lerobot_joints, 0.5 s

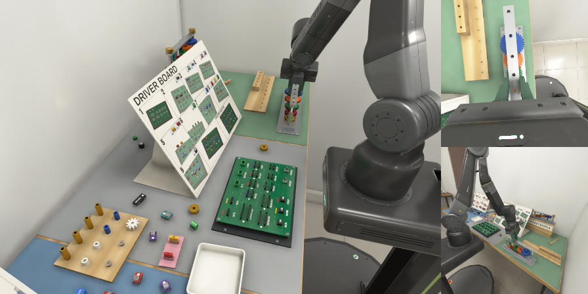R joints 42 30 122 -48 20 92, 286 -338 908, 0 -35 -94, -100 -1 0, 21. Torso joints 460. Camera 305 602 1372, 20 -76 -62, -97 -26 1
{"j1.pos": 41.8, "j2.pos": 30.2, "j3.pos": 121.9, "j4.pos": -48.2, "j5.pos": 20.3, "j6.pos": 92.3, "grip.pos": 19, "t1.pos": 460.1}

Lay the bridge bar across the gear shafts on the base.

{"j1.pos": 42.1, "j2.pos": 31.2, "j3.pos": 122.2, "j4.pos": -50.7, "j5.pos": 19.5, "j6.pos": 95.2, "grip.pos": 0, "t1.pos": 460.2}
